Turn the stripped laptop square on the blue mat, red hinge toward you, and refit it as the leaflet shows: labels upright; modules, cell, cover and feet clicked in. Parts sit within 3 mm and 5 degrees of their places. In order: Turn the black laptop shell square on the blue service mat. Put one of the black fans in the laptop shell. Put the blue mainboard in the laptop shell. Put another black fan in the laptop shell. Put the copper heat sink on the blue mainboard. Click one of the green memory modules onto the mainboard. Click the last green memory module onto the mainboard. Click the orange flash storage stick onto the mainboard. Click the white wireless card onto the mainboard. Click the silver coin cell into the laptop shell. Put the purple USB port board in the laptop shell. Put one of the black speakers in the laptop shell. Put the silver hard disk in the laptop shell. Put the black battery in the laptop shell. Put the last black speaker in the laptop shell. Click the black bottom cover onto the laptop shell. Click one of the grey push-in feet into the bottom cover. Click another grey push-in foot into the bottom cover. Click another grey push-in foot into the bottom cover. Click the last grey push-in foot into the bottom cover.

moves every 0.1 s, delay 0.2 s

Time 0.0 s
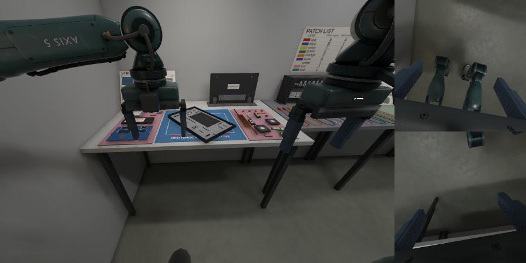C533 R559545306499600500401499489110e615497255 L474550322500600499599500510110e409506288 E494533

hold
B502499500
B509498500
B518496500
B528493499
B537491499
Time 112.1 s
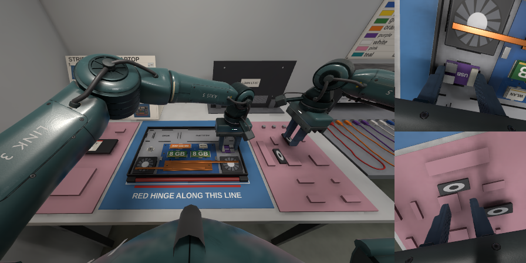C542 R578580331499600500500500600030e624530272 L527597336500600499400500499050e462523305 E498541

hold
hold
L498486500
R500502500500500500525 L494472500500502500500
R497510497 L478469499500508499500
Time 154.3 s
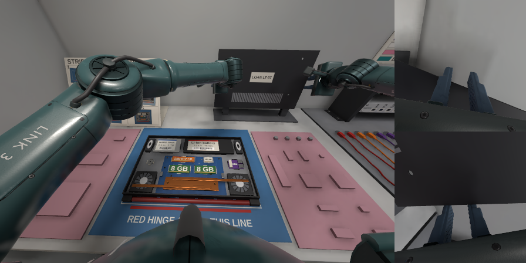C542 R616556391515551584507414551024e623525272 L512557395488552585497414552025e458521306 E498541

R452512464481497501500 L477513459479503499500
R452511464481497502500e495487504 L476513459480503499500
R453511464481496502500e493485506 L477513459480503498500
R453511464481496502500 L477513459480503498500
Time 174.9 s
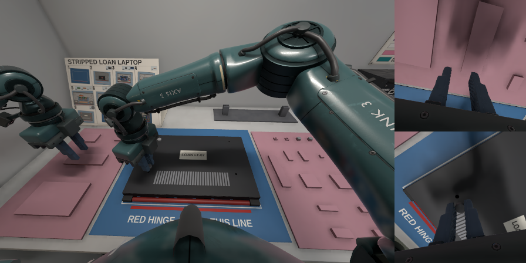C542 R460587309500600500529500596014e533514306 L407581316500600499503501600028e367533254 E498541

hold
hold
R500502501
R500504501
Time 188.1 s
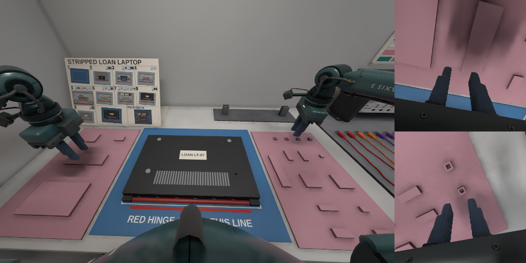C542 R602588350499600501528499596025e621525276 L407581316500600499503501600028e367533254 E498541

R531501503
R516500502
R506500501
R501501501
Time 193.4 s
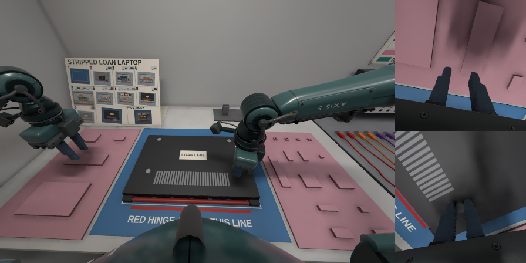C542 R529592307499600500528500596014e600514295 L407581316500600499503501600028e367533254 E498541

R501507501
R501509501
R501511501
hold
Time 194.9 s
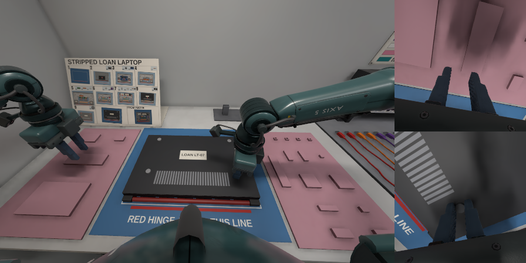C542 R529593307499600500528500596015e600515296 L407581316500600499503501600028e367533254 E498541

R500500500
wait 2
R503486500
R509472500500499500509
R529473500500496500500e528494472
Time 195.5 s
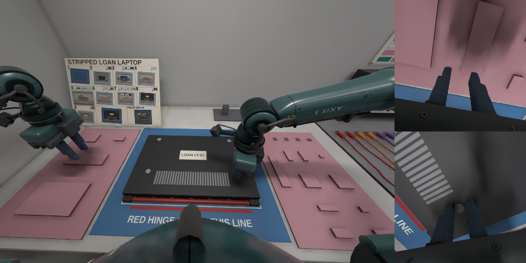C542 R529593307499600500528500596020e600515296 L407581316500600499503501600028e367533254 E498541

R550481499500492500512
R561488498500491500500
R564490499500490499509
R563492499499490499500
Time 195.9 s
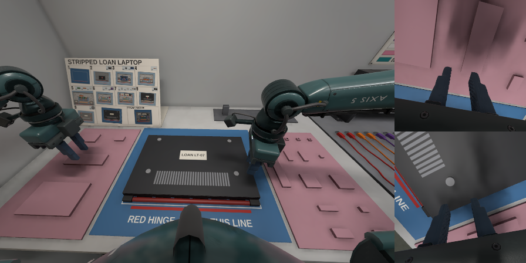C542 R541583307499600500523500597037e612514284 L407581316500600499503501600028e367533254 E498541

R561492499499490499505
R550494499500492499500
R536495500500495499500
R518498500500497499500
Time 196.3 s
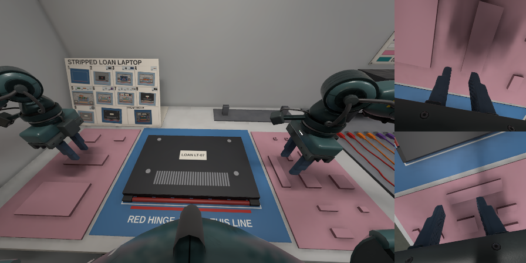C542 R567579307498600500508500600050e628527262 L407581316500600499503501600028e367533254 E498541

R506499500
R501500500
hold
hold
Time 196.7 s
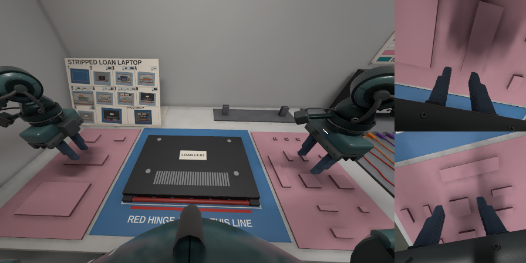C542 R577578306499600501503500600050e631532254 L407581316500600499503501600028e367533254 E498541

hold
hold
hold
hold
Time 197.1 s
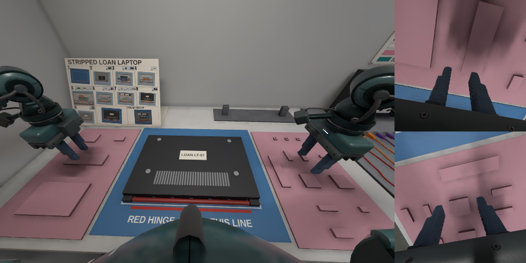C542 R577578306499600501503500600050e631532254 L407581316500600499503501600028e367533254 E498541

hold
hold
hold
hold
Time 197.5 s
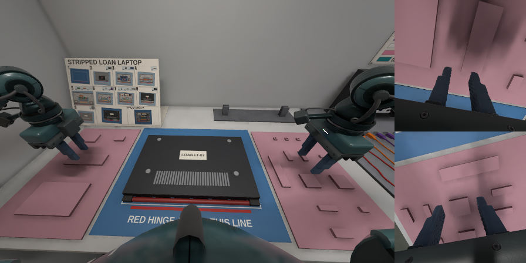C542 R577578307499600500503500600050e631532254 L407581316500600499503501600028e367533254 E498541

done
